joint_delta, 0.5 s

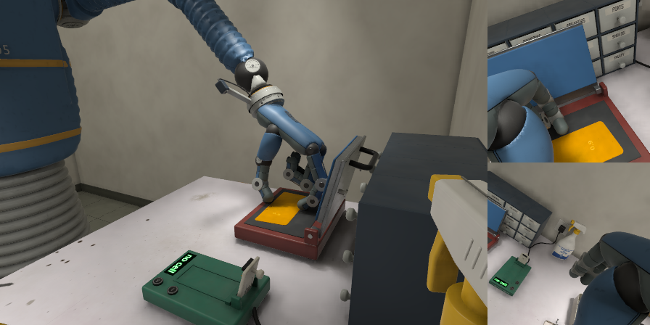R joints 160 2 -1 119 3 -3 -5, 654 -282 399, 0 0 -100, 100 0 0, 154, tips 26 -17 196, 37 167 199, 7 168 200, -22 168 194. L joints 99 -1 4 55 43 -11 -35, 913 148 50, -5 -26 -97, -100 0 5, 35, tips 28 -34 186, 29 -116 186, 11 -72 102, -18 -69 90. Torso joints 323. Camera 1143 -416 328, -49 82 -29, 87 50 -3

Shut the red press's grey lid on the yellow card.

R501500500501500501500500t500500500 L633496474611527471498499t500501500i500499501m500503515r500504513
